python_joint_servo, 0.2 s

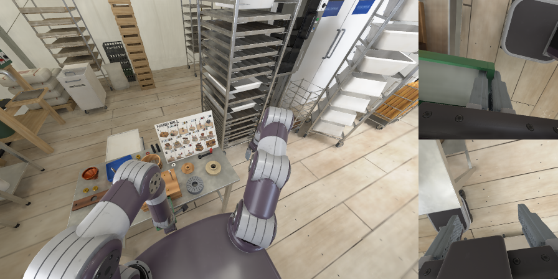R joints 43 46 15 82 0 37 -43, 398 -504 165, 0 0 -100, 0 -100 0, 94. L joints -34 20 66 105 15 -17 111, 254 76 61, 12 1 -99, -99 -1 -12, 9. Torso joints 805. Base. Camera 16 -33 881, 63 -26 -73, -39 -92 0
right.servo_j([0.750, 0.802, 0.266, 1.428, 0.000, 0.646, -0.749])
right.gripper.move(0.094)
left.servo_j([-0.601, 0.341, 1.154, 1.828, 0.262, -0.292, 1.930])
left.gripper.move(0.009)
torso.move(0.805)
base.move(0.000, 0.000, 0.000)

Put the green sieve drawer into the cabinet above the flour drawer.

left.servo_j([-0.587, 0.354, 1.140, 1.819, 0.272, -0.285, 1.906])
left.gripper.move(0.000)
